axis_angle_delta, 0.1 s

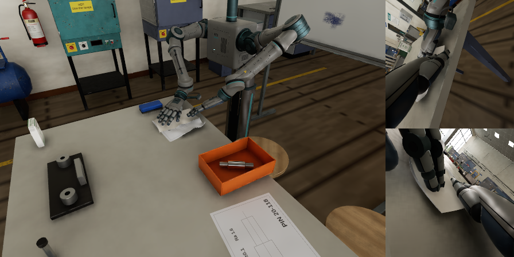R 618 213 832, 35 13 -93, 79 49 36, 26, tips 55 105 74, 27 141 91, 5 150 96, -18 142 92, -40 120 81. L 486 327 865, 15 12 -98, -67 74 -1, 26, tips 55 -104 74, 27 -140 92, 5 -149 97, -18 -142 92, -39 -120 81. Camera 1102 1032 1492, -48 -65 -59, -80 60 -2

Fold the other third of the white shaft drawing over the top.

right position: 0.0 0.0 -0.5; rotation: -0.59 0.40 0.71 0.7; gripper: 2.6; thumb: 0.3 -0.2 0.2; index: -0.1 0.0 0.0; middle: 0.1 -0.3 0.3; ring: 0.0 -0.1 0.0; little: 0.0 0.0 0.0
left position: -0.1 0.2 0.2; rotation: 0.64 0.76 0.09 1.3; gripper: 2.2; thumb: 0.1 0.0 0.0; index: 0.1 0.2 0.2; middle: 0.1 0.7 0.8; ring: 0.1 0.0 0.1; little: 0.0 0.1 0.1
